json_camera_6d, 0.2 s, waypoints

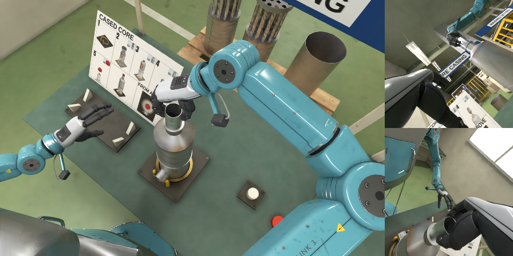R -45 -35 598, -6 44 90, -97 -25 6, 35, tips 17 21 125, 22 71 126, 4 71 125. L -272 -21 776, 63 -29 72, -46 61 65, 96, tips 15 12 123, 21 -106 124, 4 -106 126. Base. Camera 956, 6 -43 -90
{"right": {"position": [-0.045, -0.035, 0.598], "rotation": [-0.248, 0.864, -0.438, -0.967, -0.247, 0.059], "gripper": 0.035, "thumb": [0.017, 0.021, 0.125], "index": [0.022, 0.071, 0.126], "middle": [0.004, 0.071, 0.125]}, "left": {"position": [-0.272, -0.021, 0.776], "rotation": [0.628, 0.737, -0.250, -0.460, 0.610, 0.645], "gripper": 0.096, "thumb": [0.015, 0.012, 0.123], "index": [0.021, -0.106, 0.124], "middle": [0.004, -0.106, 0.126]}, "base": [0.000, 0.000, 0.000]}

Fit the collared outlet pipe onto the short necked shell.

{"right": {"position": [-0.045, -0.034, 0.601], "rotation": [-0.248, 0.864, -0.438, -0.967, -0.248, 0.059], "gripper": 0.020, "thumb": [0.018, 0.041, 0.120], "index": [0.020, 0.057, 0.122], "middle": [0.004, 0.065, 0.123]}, "left": {"position": [-0.272, -0.021, 0.775], "rotation": [0.628, 0.737, -0.250, -0.460, 0.610, 0.645], "gripper": 0.096, "thumb": [0.015, 0.012, 0.123], "index": [0.021, -0.106, 0.124], "middle": [0.004, -0.106, 0.126]}, "base": [0.000, 0.000, 0.000]}
